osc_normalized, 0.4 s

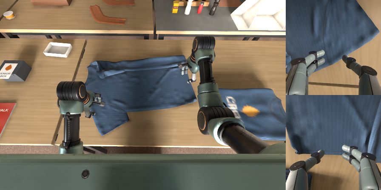R 600 -252 849, 5 0 -100, 97 25 4, 45, tips 0 -31 146, 12 30 147, -12 30 146. L 408 242 849, 19 0 -98, -95 25 -19, 44, tips 0 31 146, 12 -30 147, -12 -30 147. Base. Head 0 60. Camera 129 3 1470, 49 0 -87, 0 -100 0

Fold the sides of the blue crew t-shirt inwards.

[-0.017, -0.009, 0.008, 0.001, -0.004, 0.000, 0.29, 0.000, 0.000, 0.000, 0.000, 0.000, 0.000, 0.000, 0.000, 0.000, -0.016, -0.009, 0.010, 0.001, -0.004, 0.000, 0.29, 0.000, 0.000, 0.000, 0.000, 0.000, 0.000, 0.000, 0.000, 0.000, -0.551, -0.194, -0.005, 0.000, 0.000]
